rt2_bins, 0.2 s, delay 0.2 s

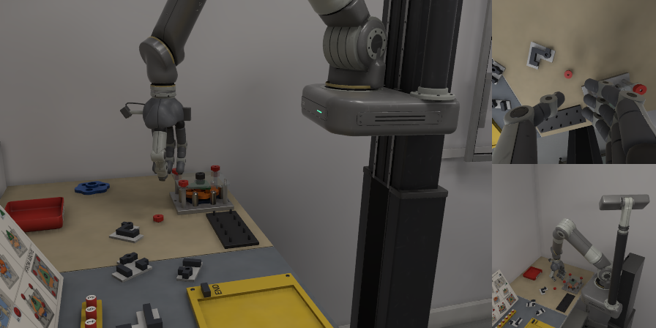R 509 -42 135, 0 1 -100, -24 -97 -1, 34, tips 0 -29 175, 30 27 178, 0 28 178, -30 27 178. Base. Camera 500 1082 467, -16 -95 -28, -99 16 2

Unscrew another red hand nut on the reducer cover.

0 121 121 128 127 128 36 198 128 128 128 128 128 128 128 128 128 128 128 128 128 128 128
